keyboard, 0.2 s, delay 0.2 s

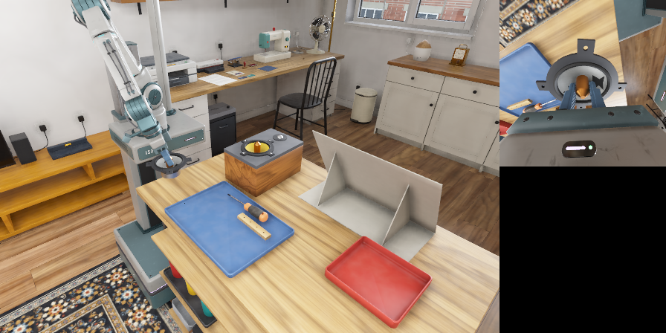R -297 583 976, 28 95 12, -37 0 93, 25. Base. Camera 718, 0 53 85, 100 0 0

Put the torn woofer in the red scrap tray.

> x25 B -1 0 -0.4
